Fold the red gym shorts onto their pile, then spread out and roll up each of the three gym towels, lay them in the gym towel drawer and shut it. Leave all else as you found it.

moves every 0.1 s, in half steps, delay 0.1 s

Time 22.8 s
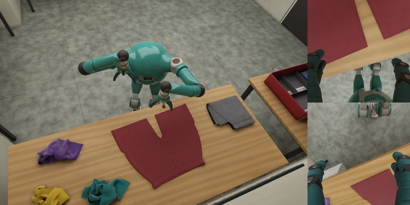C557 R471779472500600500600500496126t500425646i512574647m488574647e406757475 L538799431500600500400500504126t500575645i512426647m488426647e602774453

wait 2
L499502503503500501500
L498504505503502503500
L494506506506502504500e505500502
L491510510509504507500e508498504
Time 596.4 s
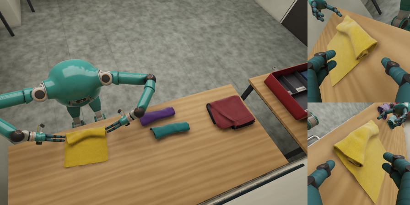C557 R371817374580556522560427469094t500444646i512555646m488555647e261771400 L453817398420556478532570563089t500554645i512447647m488447647e517787482

R500500500434452481500 L500500500429550481500
R500500500431450480500 L500500500427552480500e501512496
R500500500426448478500 L500500500422554479500
R500498500420444478500 L500498500418558479500
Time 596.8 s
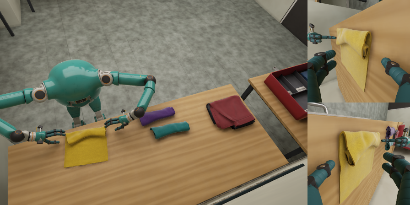C557 R371817375580556523548418531094t500444646i512555646m488555647e262771400 L453817398420556478557582501089t500554645i512447647m488447647e517790482

R500498500418444479500 L500500500415560477500
R500502500417442477500 L500502500415560476500e499524496
R498502501419442476500 L500500500415558477500
R500502500422444477500 L500500500418556479500
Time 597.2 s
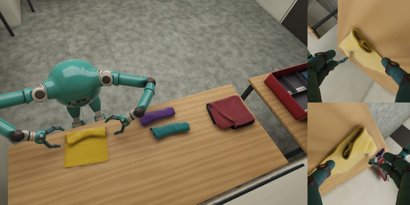C557 R371816375580556522510451587094t500444646i512555646m488555647e261771400 L453817397420556479553550431089t500554645i512447647m488447647e517796481

R502508506439458484500 L495510504439544484500
R502512510460472489500 L492512507460528489500e499514504
R500516513471480491500 L490514508469520492500e500506506
R502516512474482492500 L491514510474518492500
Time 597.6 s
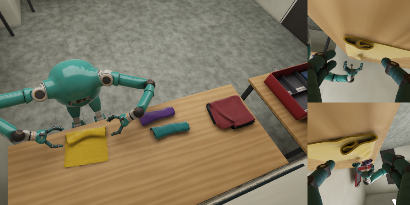C557 R372819377580556523479490597094t500444646i512555646m488555647e261770400 L452819398420556479532510406089t500554645i512447647m488447647e516802481

R502508506483488495500 L494510506485510495500
R501502502 L498502501496504499500
hold
L500500500500500500500
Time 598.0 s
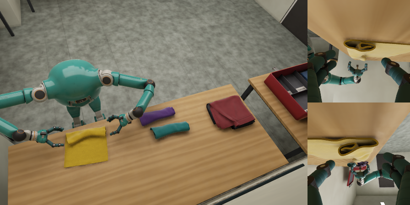C557 R372820378580556523472500596094t500444646i512555646m488555647e261771400 L451820399419555479525500403089t500554645i512447647m488447647e516803482

hold
R503500501t500505500i500495500m500497500 L497500499t500493500i500504500m500504500
R515502499t500511500i500489500m500489500 L487502492502498499500t500492500i500505500m500510500
R528502496t500509500i500494500m500495500 L473502484i500505500m500505500
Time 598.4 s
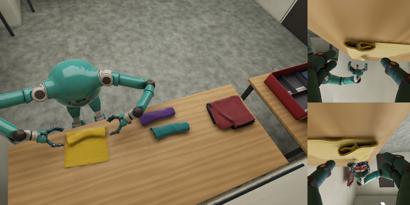C557 R372820378580556523473500596091t500446646i512553646m488554647e261771400 L450820399420556479526500403085t500551645i512449647m488449647e516803482

R535502496501502502500t500500499m500499500 L465502481500496500500t500498500i500505500m500505500
R537504497t500498500i500496500m500496500e519524465 L463504481i500505500m500503500
R537502497t500499500e522518467 L466504482500498500500i500505500
R535504496502500499500t500503500m500496500 L470506483502498499500t500498500i500503500
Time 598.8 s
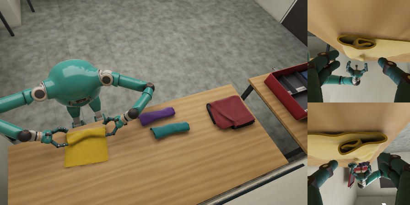C557 R380821377579556523473499596081t500449645i512546646m488548647e264776394 L443821395420556477528500404075t500547645i512455647m488455647e515805477

R520512497t500505500m500497500 L481512490503498501500t500501500i500501500m500501500
R508518499502502499500t500508500i500493500m500494500 L492516495t500494500i500506500m500506500
R503520501t500519499i500485499m500485499 L497522499500498500500t500498500i500501500m500501500
R501522502t500501500i500498500m500498500 L498522501502498499500t500492500i500506500m500506500
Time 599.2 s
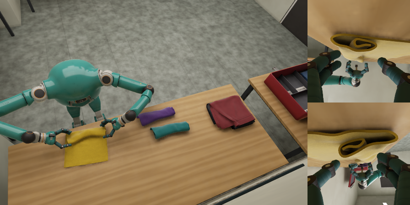C557 R384824377580556523474498596069t500456646i512541646m488542647e267780389 L439824393420556477529502404069t500545646i512459647m488459647e514808473

R500522500501500502500i500505500m500504500 L498522501t500501500i500498500m500498500
R500520500501502502500 L497520499t500501500
R500512500 L500512500
R500504500 L500504500
